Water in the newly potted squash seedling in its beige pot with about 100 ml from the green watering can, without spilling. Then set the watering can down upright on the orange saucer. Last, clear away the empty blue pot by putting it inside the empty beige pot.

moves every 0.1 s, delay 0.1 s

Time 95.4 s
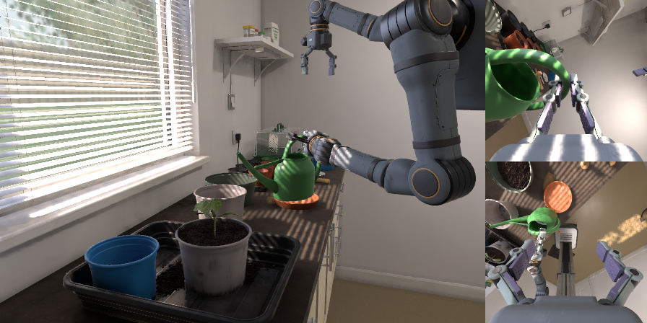C510 R565478563500600500590500543106e622448511 L550532536494497600531405499013e590536406

L510511536495509502500
L509510537495508501500
L509508538495507501500
L509506540495507500500
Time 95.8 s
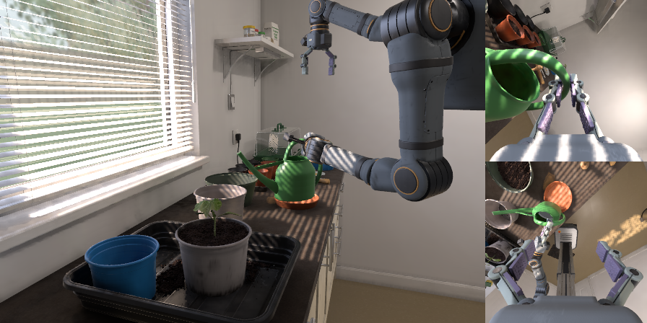C510 R565478563500600500590500543106e622448511 L553536547504502600532405500013e587537417

L509504540495507500500
L508502539496507500500
L507500535496506500500
L507498530497505501500
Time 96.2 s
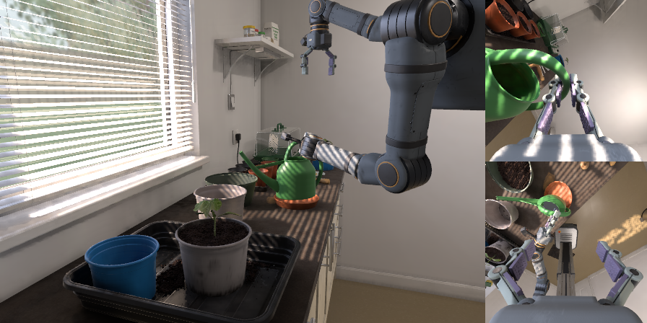C510 R565478563500600500590500543106e622448511 L555539560512507599531405503013e583536430

L506497523
L505496516498502501500
L503497509
hold
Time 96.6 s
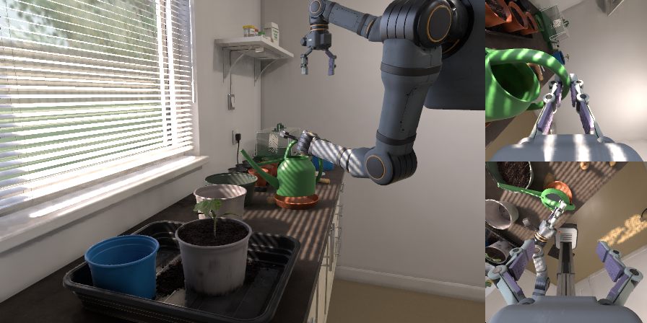C510 R565478563500600500590500543106e622448511 L557539569516510598532405504013e581534438

hold
hold
hold
hold
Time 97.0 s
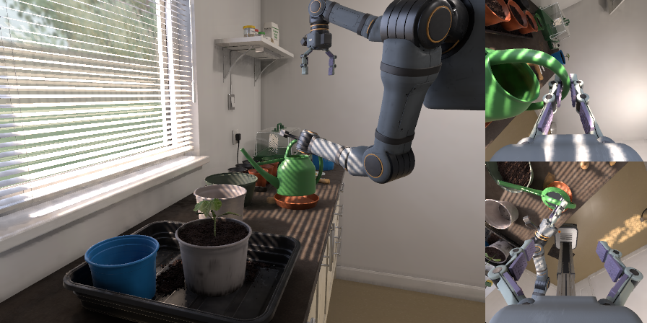C510 R565478563500600500590500543106e622448511 L557539571517510598532405505013e581534440

hold
L501497499
hold
hold
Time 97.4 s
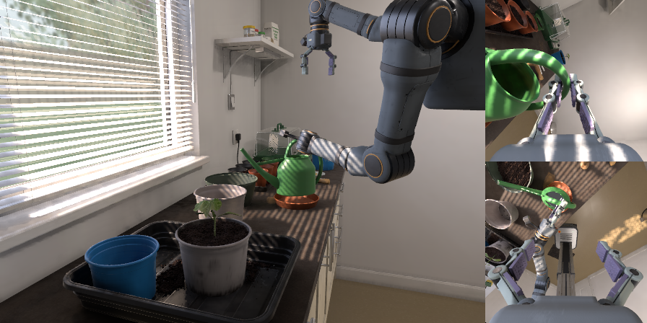C510 R565478563500600500590500543106e622448511 L557539571517510598532405505013e581534440

hold
hold
hold
hold
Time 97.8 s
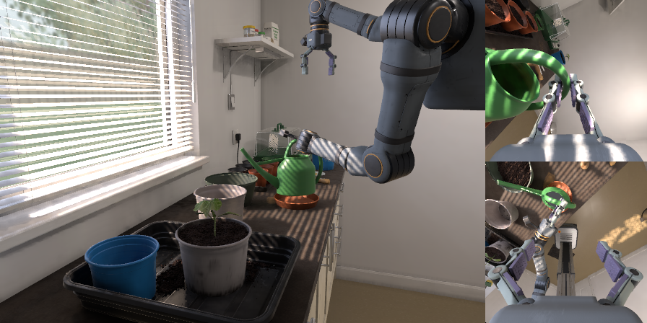C510 R565478563500600500590500543106e622448511 L557539571517510598532405505013e580534440

hold
hold
hold
hold
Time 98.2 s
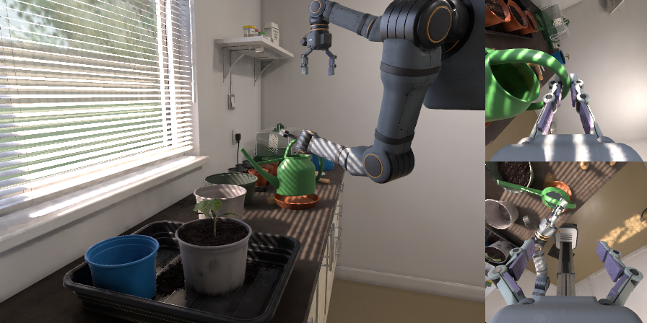C510 R565478563500600500590500543106e622448511 L557539571517510598532405505013e580534440

hold
hold
hold
hold
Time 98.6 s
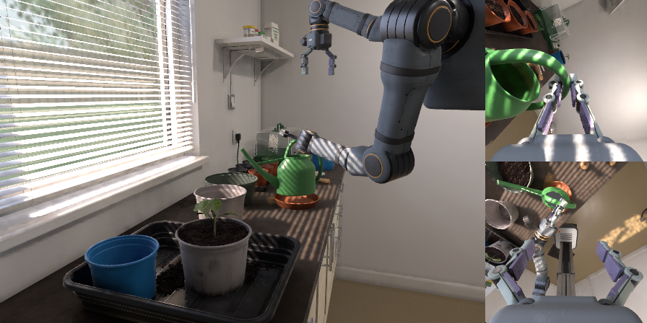C510 R565478563500600500590500543106e622448511 L557539571517510598532405505013e580534440

hold
hold
hold
hold
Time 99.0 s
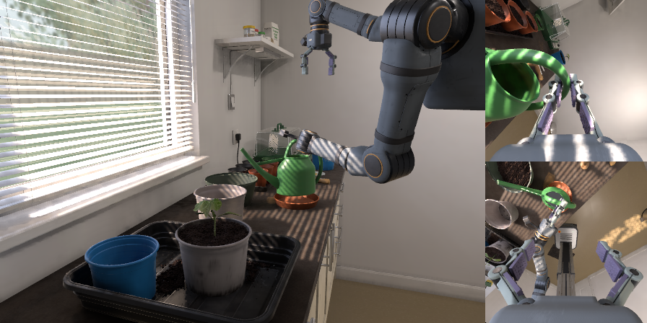C510 R565478563500600500590500543106e622448511 L557539571517510598532405505013e580534440

hold
hold
hold
hold
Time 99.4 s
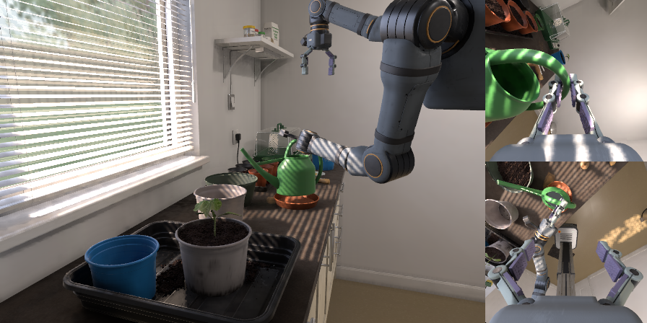C510 R565478563500600500590500543106e622448511 L557539571517510598532405505013e580534440

hold
hold
hold
hold
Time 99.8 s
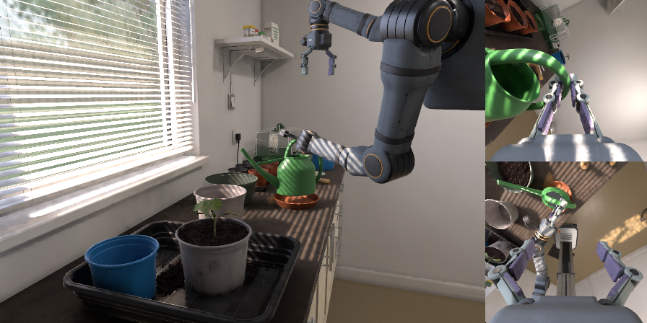C510 R565478563500600500590500543106e622448511 L557539571517510598532405505013e580534440

hold
hold
hold
hold
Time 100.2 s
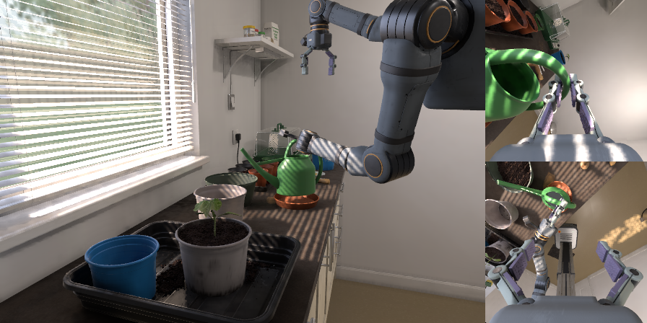C510 R565478563500600500590500543106e622448511 L557539571517510598532405505013e580534440

hold
hold
hold
hold
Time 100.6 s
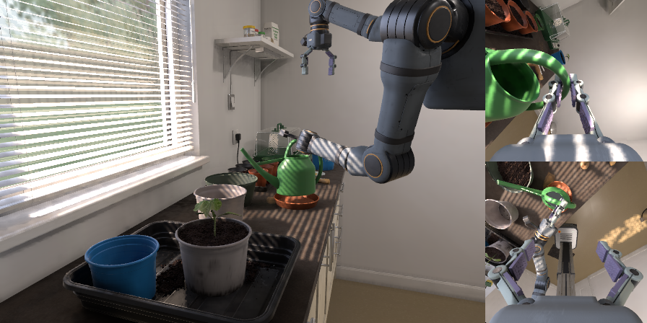C510 R565478563500600500590500543106e622448511 L557539571517510598532405505013e580534440

hold
hold
hold
hold
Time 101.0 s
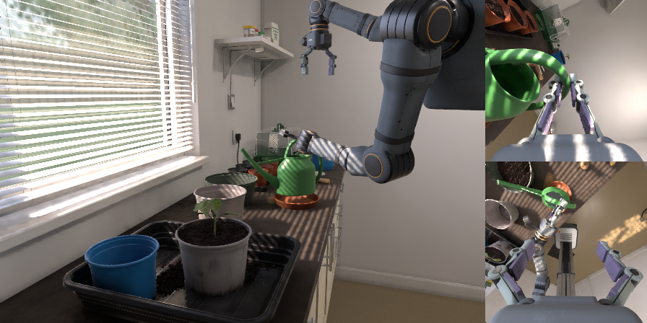C510 R565478563500600500590500543106e622448511 L557539571517510598532405505013e580534440

hold
hold
hold
hold
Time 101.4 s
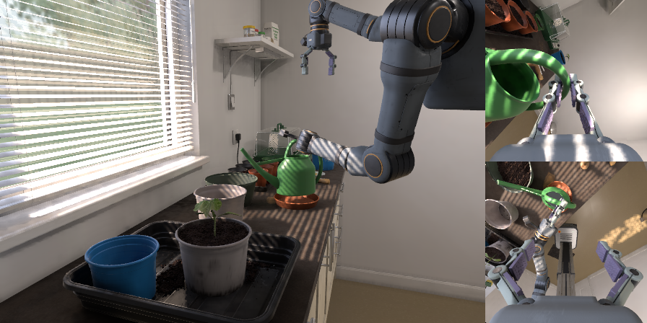C510 R565478563500600500590500543106e622448511 L557539571517510598532405505013e580534440

hold
hold
hold
hold
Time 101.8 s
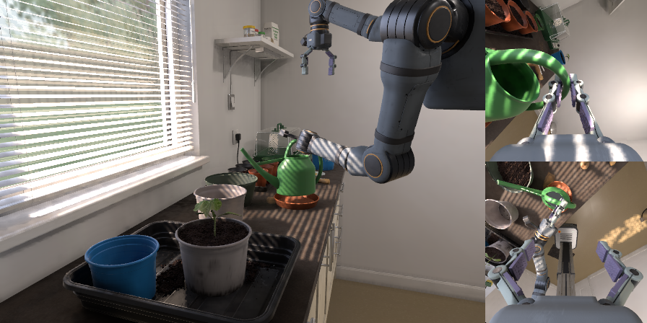C510 R565478563500600500590500543106e622448511 L557539571517510598532405505013e580534440

hold
hold
hold
hold
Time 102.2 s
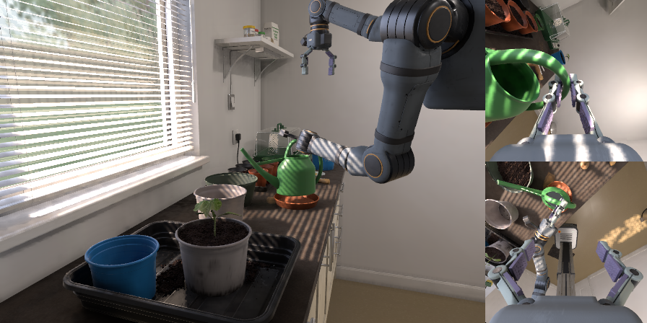C510 R565478563500600500590500543106e622448511 L557539571517510598532405505013e580534440

hold
hold
hold
hold
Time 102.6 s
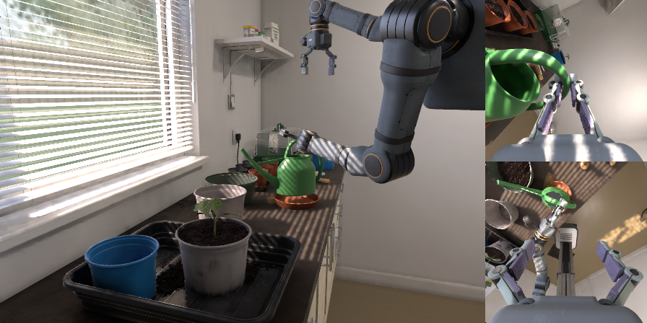C510 R565478563500600500590500543106e622448511 L557539571517510598532405505013e580534440

hold
hold
hold
hold
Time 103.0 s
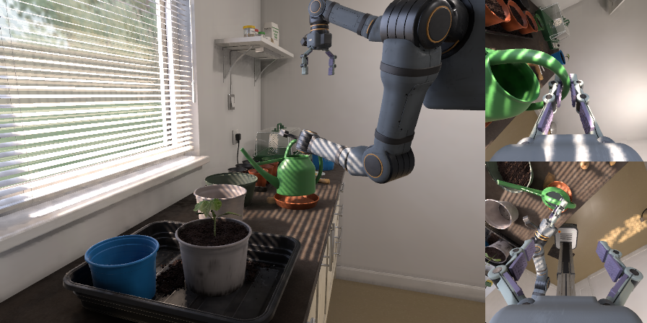C510 R565478563500600500590500543106e622448511 L557539571517510598532405505013e580534440

hold
hold
hold
hold
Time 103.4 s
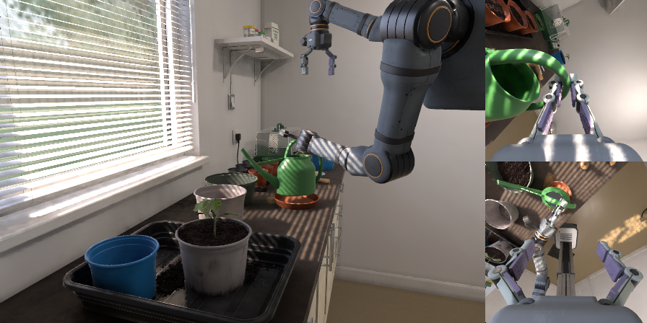C510 R565478563500600500590500543106e622448511 L557539571517510598532405505013e580534440

hold
hold
hold
hold
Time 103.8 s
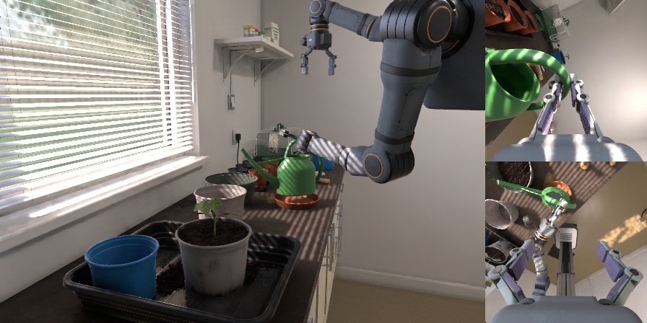C510 R565478563500600500590500543106e622448511 L557539571517510598532405505013e580534440

hold
hold
hold
hold
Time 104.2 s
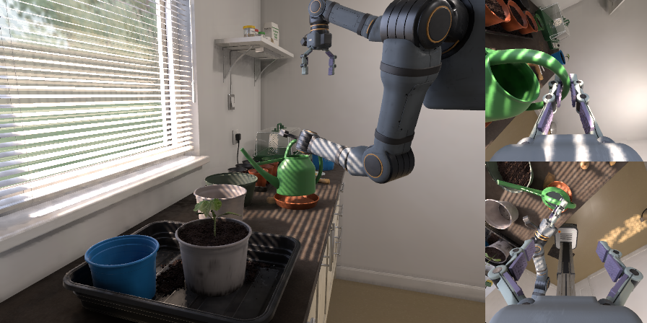C510 R565478563500600500590500543106e622448511 L557539571517510598532405505013e580534440

hold
hold
hold
hold
